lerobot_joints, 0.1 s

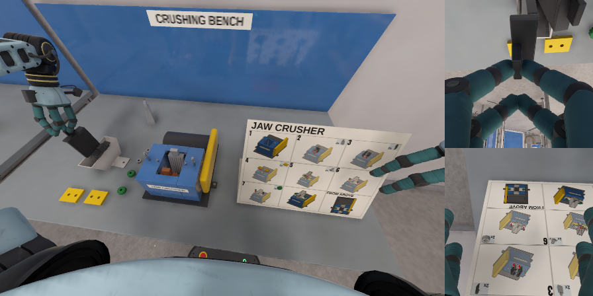R joints 89 100 -56 131 113 -114 -53, 284 -367 271, 0 0 -100, 0 100 0, 112, tips 19 -66 131, 19 66 131, -19 66 131, -19 -66 131. L joints -51 132 18 53 -57 103 -116, 415 556 200, -48 8 -88, -16 -99 0, 1, tips 19 7 131, 19 -10 131, -19 -5 130, -19 4 130. Torso joints 633. Camera 127 8 546, 60 5 -80, 9 -100 0
{"right_j1.pos": 88.6, "right_j2.pos": 99.8, "right_j3.pos": -55.6, "right_j4.pos": 131.4, "right_j5.pos": 113.4, "right_j6.pos": -114.0, "right_j7.pos": -53.4, "right_grip.pos": 100, "right_thumb_x.pos": 18.6, "right_thumb_y.pos": -65.9, "right_thumb_z.pos": 131.1, "right_index_x.pos": 18.6, "right_index_y.pos": 65.7, "right_index_z.pos": 131.2, "right_middle_x.pos": -18.6, "right_middle_y.pos": 65.7, "right_middle_z.pos": 131.2, "right_ring_x.pos": -18.6, "right_ring_y.pos": -65.7, "right_ring_z.pos": 131.2, "left_j1.pos": -51.0, "left_j2.pos": 132.2, "left_j3.pos": 18.3, "left_j4.pos": 52.9, "left_j5.pos": -57.2, "left_j6.pos": 103.5, "left_j7.pos": -115.5, "left_grip.pos": 1, "left_thumb_x.pos": 18.9, "left_thumb_y.pos": 7.1, "left_thumb_z.pos": 131.0, "left_index_x.pos": 18.6, "left_index_y.pos": -10.1, "left_index_z.pos": 131.3, "left_middle_x.pos": -18.6, "left_middle_y.pos": -5.3, "left_middle_z.pos": 129.9, "left_ring_x.pos": -18.6, "left_ring_y.pos": 3.7, "left_ring_z.pos": 130.4, "t1.pos": 633.4}

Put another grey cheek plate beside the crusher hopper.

{"right_j1.pos": 88.6, "right_j2.pos": 100.0, "right_j3.pos": -55.7, "right_j4.pos": 131.4, "right_j5.pos": 113.4, "right_j6.pos": -113.9, "right_j7.pos": -53.5, "right_grip.pos": 100, "right_thumb_x.pos": 18.6, "right_thumb_y.pos": -65.8, "right_thumb_z.pos": 131.2, "right_index_x.pos": 18.6, "right_index_y.pos": 65.7, "right_index_z.pos": 131.2, "right_middle_x.pos": -18.6, "right_middle_y.pos": 65.7, "right_middle_z.pos": 131.2, "right_ring_x.pos": -18.6, "right_ring_y.pos": -65.7, "right_ring_z.pos": 131.2, "left_j1.pos": -51.3, "left_j2.pos": 131.8, "left_j3.pos": 18.2, "left_j4.pos": 54.5, "left_j5.pos": -57.3, "left_j6.pos": 102.1, "left_j7.pos": -115.0, "left_grip.pos": 0, "left_thumb_x.pos": 18.6, "left_thumb_y.pos": -24.0, "left_thumb_z.pos": 109.9, "left_index_x.pos": 19.6, "left_index_y.pos": 35.8, "left_index_z.pos": 86.4, "left_middle_x.pos": -18.6, "left_middle_y.pos": 34.6, "left_middle_z.pos": 92.0, "left_ring_x.pos": -18.6, "left_ring_y.pos": -37.2, "left_ring_z.pos": 90.5, "t1.pos": 633.5}
